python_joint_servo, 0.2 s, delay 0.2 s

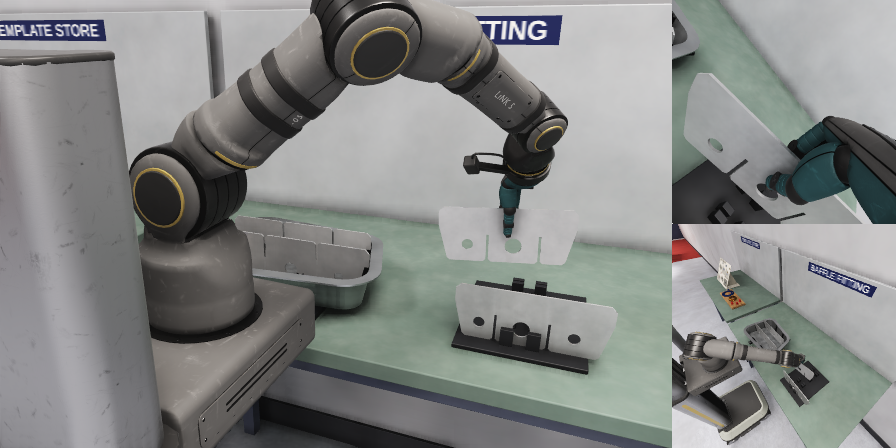R joints 88 45 53 93 -4 36 -58, 448 -306 176, 0 0 -100, 99 17 0, 0, tips 13 33 104, 20 42 106, 5 43 104. Torso joints 591. Base. Camera -422 -402 483, 86 39 -34, 41 -91 0
arm.servo_j([1.544, 0.785, 0.926, 1.622, -0.071, 0.626, -1.019])
arm.gripper.move(0.000)
arm.move_thumb(0.013, 0.033, 0.104)
arm.move_index(0.020, 0.042, 0.106)
arm.move_middle(0.005, 0.043, 0.104)
torso.move(0.591)
base.move(0.000, 0.000, 0.000)

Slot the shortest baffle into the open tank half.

arm.servo_j([1.568, 0.801, 1.103, 1.752, -0.077, 0.770, -1.250])
arm.move_thumb(0.017, 0.061, 0.088)
arm.move_index(0.015, 0.027, 0.098)
arm.move_middle(0.003, 0.030, 0.097)
